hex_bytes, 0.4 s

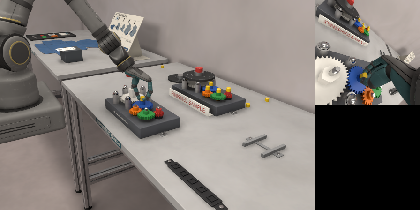R -52 371 930, 0 100 -6, 99 -1 -13, 9, tips 13 28 104, 17 51 105, 3 47 105. Base. Camera 457, 0 40 92, 100 0 0

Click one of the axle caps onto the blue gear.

8007FB830800800800FFF7F47E9809800800800800800800800800800
